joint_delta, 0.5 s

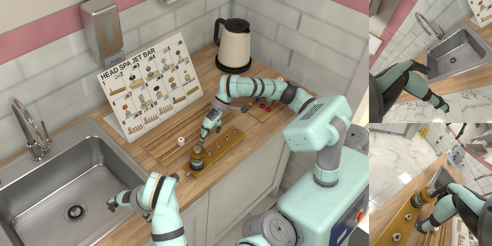R joints 94 35 -45 93 124 -94 18, 477 54 135, 0 1 -100, 4 100 1, 45, tips 13 0 102, 13 78 105, 5 37 62. L joints 133 125 -76 115 136 -125 84, 356 478 272, 0 1 -100, -91 -42 -1, 81, tips 13 10 103, 18 -89 104, 3 -90 105. Torso joints 179. Base. Camera -89 690 1118, 50 -46 -73, -68 -73 -1

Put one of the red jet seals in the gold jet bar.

R375687548653490538526483t500514491i500488488m500500500 L500501499499499500498500 B500500500
